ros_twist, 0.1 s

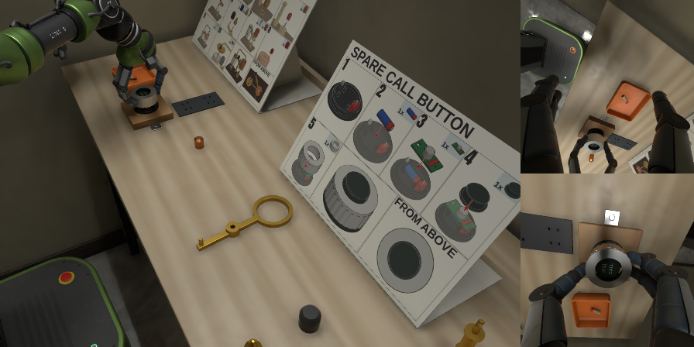R 477 36 57, -2 -1 -100, -99 -15 2, 50, tips 0 -33 145, 12 35 146, -12 34 147. L 416 250 117, 0 0 -100, 94 35 0, 126, tips 0 75 145, 12 -74 147, -12 -74 147. Base. Camera 202 -907 683, 39 62 -68, 84 -54 0

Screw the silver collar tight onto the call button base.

right_twist: {linear: {x: 0.000, y: 0.000, z: -0.007}, angular: {x: 0.00, y: 0.00, z: 0.00}}
right_gripper: {position: 0.036}
right_thumb: {thumb_x: 0.000, thumb_y: 0.000, thumb_z: 0.000}
right_index: {index_x: 0.000, index_y: 0.000, index_z: 0.000}
right_middle: {middle_x: 0.000, middle_y: 0.000, middle_z: 0.000}
left_twist: {linear: {x: 0.000, y: 0.000, z: 0.000}, angular: {x: 0.00, y: 0.00, z: 0.00}}
left_gripper: {position: 0.126}
left_thumb: {thumb_x: 0.000, thumb_y: 0.000, thumb_z: 0.000}
left_index: {index_x: 0.000, index_y: 0.000, index_z: 0.000}
left_middle: {middle_x: 0.000, middle_y: 0.000, middle_z: 0.000}
cmd_vel: {linear: {x: 0.000, y: 0.000}, angular: {z: 0.00}}
